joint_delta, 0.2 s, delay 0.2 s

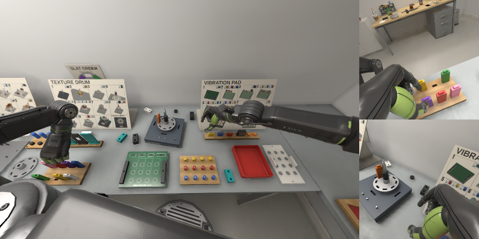R joints 91 38 -104 107 -112 35 -116, 479 -6 164, -17 38 -91, 91 42 0, 28, tips 15 17 124, 15 77 125, 6 43 74, -10 40 66, -21 39 59. L joints 82 95 -102 102 85 -112 -149, 180 577 122, -10 36 -93, 96 29 0, 14, tips 15 -26 124, 15 -67 126, 7 -44 74, -10 -40 66, -21 -39 60. Torso joints 447. Base. Camera 98 22 614, 64 16 -75, 25 -97 0

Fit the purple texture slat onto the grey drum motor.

Rt500500500i500500499m500500500r500500500l500500500 L470487475486488555492499t500500500i499500500m500500500r500500500l500500500 B500500500
